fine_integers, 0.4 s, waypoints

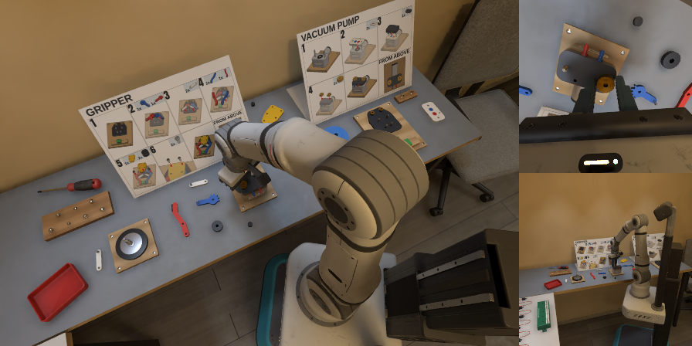R 321 -242 889, 0 1 -100, 51 86 1, 28. Base. Camera 196 114 1651, 10 -46 -88, -99 -14 -3
32079,-24171,88926,8388,30262,93,2789,0,0,0

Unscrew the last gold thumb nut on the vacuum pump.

32095,-24153,89009,6648,30695,96,1889,-21,0,1
